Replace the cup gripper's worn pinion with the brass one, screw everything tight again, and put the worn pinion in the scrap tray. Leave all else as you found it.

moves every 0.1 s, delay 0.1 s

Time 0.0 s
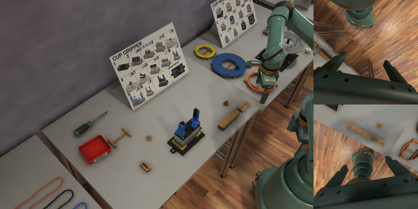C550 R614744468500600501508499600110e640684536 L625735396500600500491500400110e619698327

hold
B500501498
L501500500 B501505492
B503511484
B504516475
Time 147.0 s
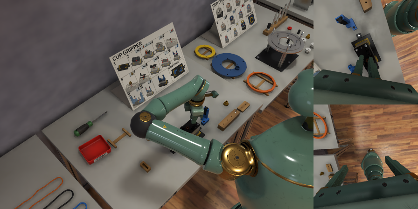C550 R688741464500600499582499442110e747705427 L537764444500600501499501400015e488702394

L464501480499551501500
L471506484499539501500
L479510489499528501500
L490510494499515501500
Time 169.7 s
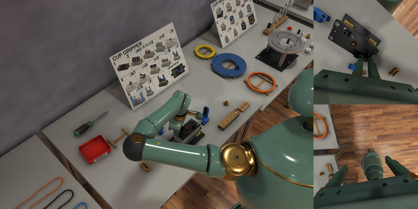C550 R688741464501600499582499442110e747705427 L521775436500600501451501413014e482708376

L500499499500506500486
L500500499500478500500
L500500499500456500500
L500500500499447500500
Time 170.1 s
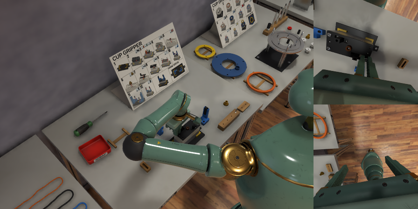C550 R688741464501600499582499442110e747705427 L520774436500600501441501420008e482707375

L500500500500446500500
L500500500500447500500e499500499
L500500500500447500500
L500500499500446500500
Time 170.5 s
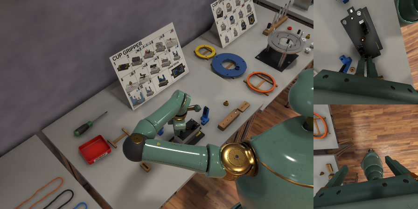C550 R688741464501600499582499442110e747705427 L521774435500600500518500402008e482709376

L500500499500446500500
L500500499500446500500
L500500499500446500500
L500500499500447500500
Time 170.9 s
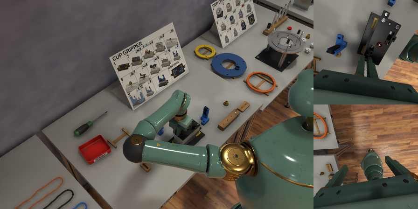C550 R688741464501600499582499442110e747705427 L521774435500600500585500448008e482710375

L500500499500446500500
L500500499500446500500e500501499
L500500499500445500500
L500500499500447500500
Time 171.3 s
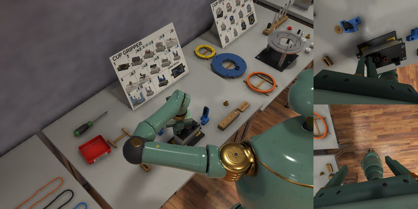C550 R688741464501600499582499442110e747705427 L521774435500600500596500528008e482712375

L500500499500447500500
L500500499500446500500
L501500499500446500500
L501500499500446500500e500500501
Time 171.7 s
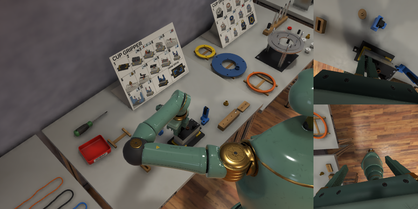C550 R688741464501600499582499442110e747705427 L521774435500600500544500590008e482714375

L501500499500446499500
L501500499500447499500
L500500499500451499500
L500500499499469500500
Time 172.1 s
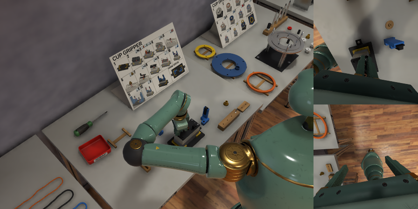C550 R688741464501600499582499442110e747705427 L521774436500600501463500593008e482715374

hold
L500500499500499500500
hold
L500500499500504500515
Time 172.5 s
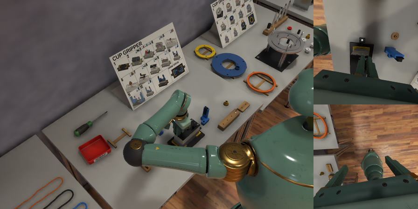C550 R688741464501600499582499442110e747705427 L521774436500600500440500580008e482715375

L500500499500523500506
L500500500500544500500
L500500500500552500500
L500499500500554500500e500494501
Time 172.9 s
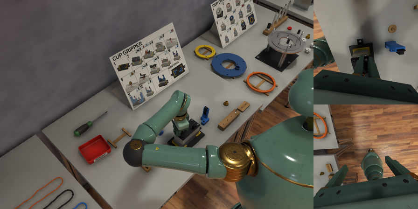C550 R688741464501600499582499442110e747705427 L521775436500600500470500596014e482715375

L500499500500554500500
L501499500500554500500
L501500500500554500500
L500500500500554500500
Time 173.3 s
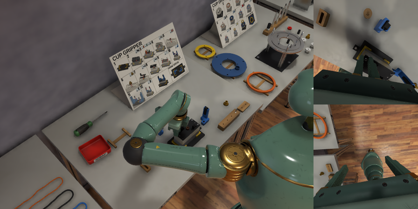C550 R688741464501600499582499442110e747705427 L522774435500600500551500586014e482713375

L500500500501553500500
L500500500501554500500e500495499
L500499499500554500500
L500499500500553500500
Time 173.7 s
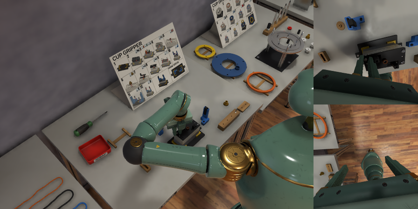C550 R688741464501600499582499442110e747705427 L521775435500600500598500520014e482712375

L500500500500554500500
L500500499500554500500
L500500499500554500500e500495500
L500499500500554500500
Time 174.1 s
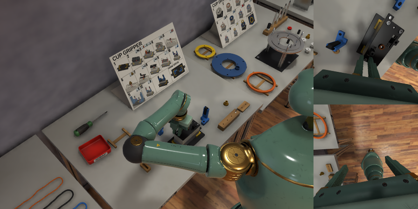C550 R688741464501600499582499442110e747705427 L521775435500600500581500442014e482711375

L500499500500554500500
L500499500500554500500
L500499500500554500500
L500500500500553500500e500494501
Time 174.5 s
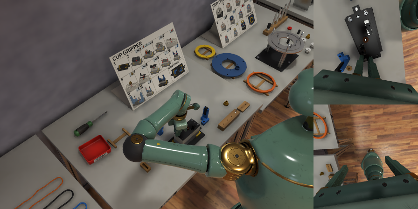C550 R688741464501600499582499442110e747705427 L521774435500600500511500401014e482709375

L500500500500553500500
L500499500500550500500
L500500499500531500500
L500500499500506500486
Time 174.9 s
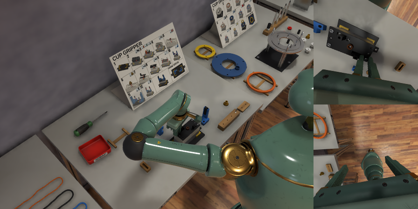C550 R688741464501600499582499442110e747705427 L521775436500600500436500423014e482707376

L500500500500478500500
L500499500500456500500
L500499500500448500500
L500499500500446500500e500502500
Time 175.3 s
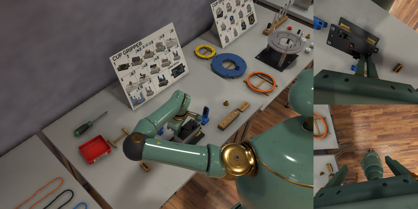C550 R688741464501600499582499442110e747705427 L521775435500600500457500409008e482708376

L500499500500445500500
L500500500500446500500
L500499500500447500500
L500499500500447500500
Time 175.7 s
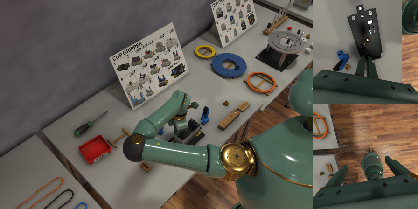C550 R688741464501600499582499442110e747705427 L521775435500600500539500408008e482709376

L500499499500445500500e500500500
L500499499500446500500
L500499499500446500500
L501499499500446500500
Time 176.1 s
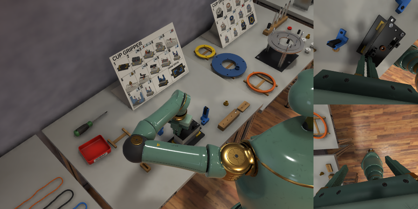C550 R688741464501600499582499442110e747705427 L521775435500600500594500466008e482710375

L501499499500446500500
L500499499500446500500
L500500499500446500500
L500500499500447500500
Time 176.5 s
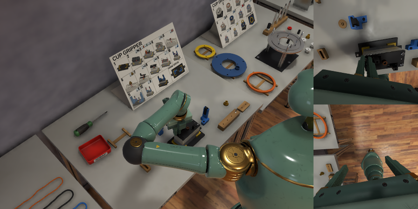C550 R688741464501600499582499442110e747705427 L521775435500600500588500547008e481713375

L500500499500447500500e500500500
L500500500500446500500
L500498500500446500500
L500497500500446499500
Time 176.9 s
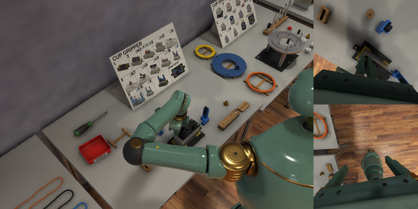C550 R688741464501600499582499442110e747705427 L521774435500600500525500597008e482713375

L500496500500446499500
L500496500500450500500
L500498500500469500500
hold
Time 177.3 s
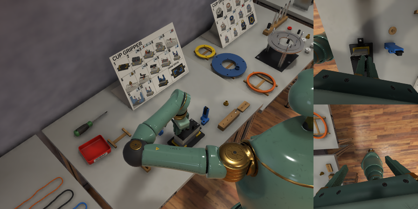C550 R688741464501600499582499442110e747705427 L521773436500600500447500585008e482715375

hold
L500500499500500500500
hold
hold
L500494500
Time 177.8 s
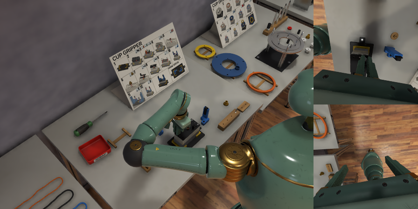C550 R688741464501600499582499442110e747705427 L521773436500600500439500580008e481715374

L500486500
L501476500
L501469500e500486501
L500466499e501485502
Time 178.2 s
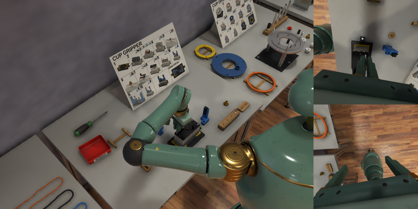C550 R688741464501600499582499442110e747705427 L521765436501600501440500580008e481714374

L504469501499502500500
L525478513499510500500
L546488525500519500500
L552495529500522500500
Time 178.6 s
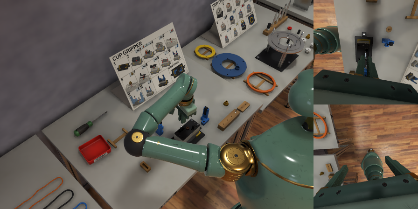C550 R687741464501600499582499442110e747705427 L529754440500600500449500586008e483708380

L550500526500521500500
L550503525501521499500
L552503527501521499500
L553503527501521499500
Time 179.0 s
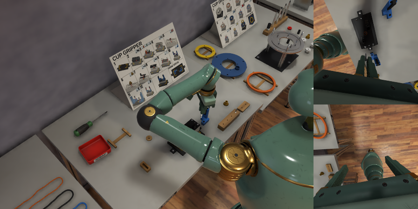C550 R688741464501600499582499442110e747705427 L551754451500600499479501598008e492706405

L553504527501521499500
L551503526501521499500
L549502524501521500500
L545505522501520500500
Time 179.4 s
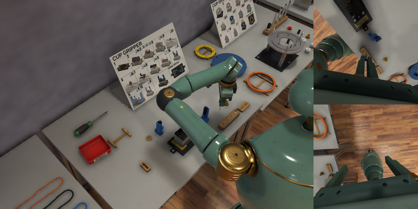C550 R688741464501600499582499442110e747705427 L575755463500600499511501599008e510705424

L540510520501517499500
L529519516501513499500
L519528511501509499500
L509533505
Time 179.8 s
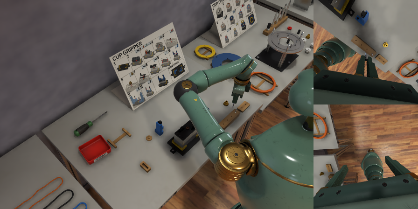C550 R688741464501600499582499442110e747705427 L590761470500600499534501594008e526706435

L502535501
L500528499
L500517499
L501508499
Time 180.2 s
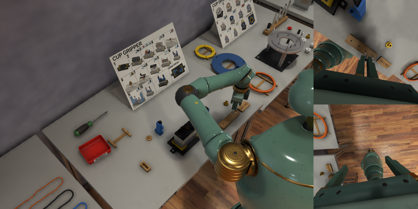C550 R688741464501600499582499442110e747705427 L592774471500600500536500593008e528714436

hold
hold
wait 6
L499502500
L499505500
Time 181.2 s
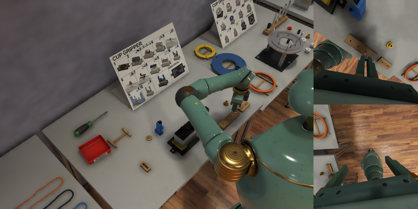C550 R688741464501600499582499442110e747705427 L592776471500600500536500593008e528716436

L500507500500501499500
L500508500
L500507500
L500505499
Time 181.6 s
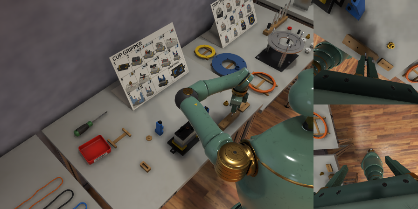C550 R688741464501600499582499442110e747705427 L592779471501600500537500593008e528718436

L500505499
hold
hold
hold
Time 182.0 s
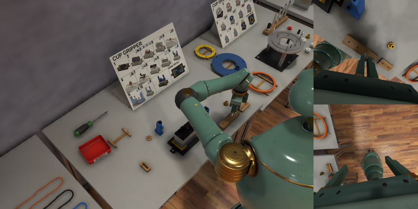C550 R688741464501600499582499442110e747705427 L592779471501600500537499593008e528718436

hold
L500501499
L499498499
hold
L500498499
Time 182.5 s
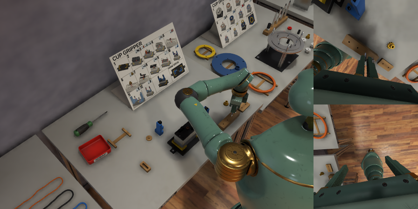C550 R688741464501600499582499442110e747705427 L592779471501600500537500593008e528718436

L500501499
L500504500
L500504500
hold
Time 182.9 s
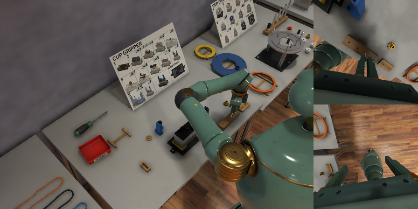C550 R688741464501600499582499442110e747705427 L592780471501600500537500593008e528718436

hold
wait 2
L500502499
L500505499
L500508499
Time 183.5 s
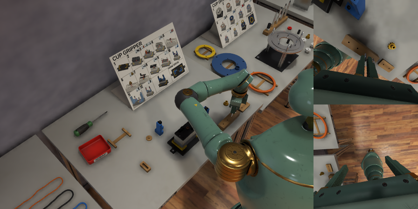C550 R688741464501600499582499442110e747705427 L592781471501600500537500593008e528719436

L500510499
L500508500
L500505501
hold
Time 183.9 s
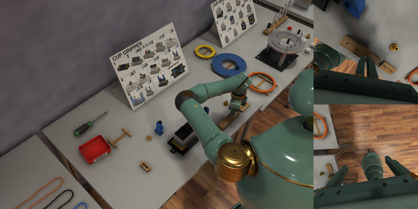C550 R688741464501600499582499442110e747705427 L592784471501600500537500593008e528721436

L500500500500499500515
L500500499500499500507
hold
hold
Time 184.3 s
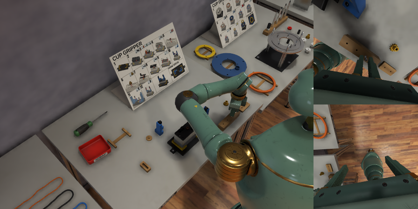C550 R688741464501600499582499442110e747705427 L592785471501600500536500593015e528722436

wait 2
L500494500
L500487501
L500476501
L499468500500502500500
